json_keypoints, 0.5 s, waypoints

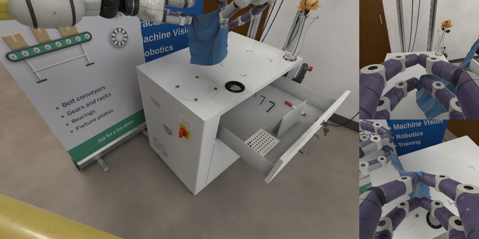R 946 67 1172, 61 41 -68, 56 -83 0, 0, tips 29 -7 235, 29 17 235, -29 11 236, -29 -8 236. L 1023 248 1156, 73 -65 -23, -66 -75 1, 0, tips 30 7 235, 29 -12 236, -29 -11 236, -29 14 235. Camera 149 23 1402, 67 20 -71, 28 -96 0
{"right": {"points": [872.5, 17.9, 1253.6, 940.2, 75.4, 1172.3, 951.4, 58.8, 1172.4], "thumb": [29.3, -7.4, 234.9], "index": [29.5, 16.6, 235.0], "middle": [-29.5, 11.2, 235.6], "ring": [-29.5, -8.3, 235.7]}, "left": {"points": [936.1, 325.5, 1184.0, 1016.5, 240.4, 1156.0, 1029.8, 255.4, 1155.9], "thumb": [29.9, 7.0, 235.5], "index": [29.5, -12.4, 235.8], "middle": [-29.5, -10.9, 235.6], "ring": [-29.5, 13.9, 235.4]}}

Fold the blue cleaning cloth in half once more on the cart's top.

{"right": {"points": [927.1, -30.5, 1211.5, 984.0, 39.3, 1131.5, 998.2, 24.5, 1131.4], "thumb": [29.4, 8.4, 227.2], "index": [29.5, -6.4, 225.1], "middle": [-29.5, -11.4, 224.9], "ring": [-29.5, 15.3, 223.9]}, "left": {"points": [1023.8, 286.2, 1202.7, 1100.9, 204.2, 1159.9, 1114.2, 219.1, 1159.9], "thumb": [29.9, -8.7, 228.0], "index": [29.5, 11.2, 225.2], "middle": [-29.5, 12.7, 224.9], "ring": [-29.5, -9.2, 224.4]}}
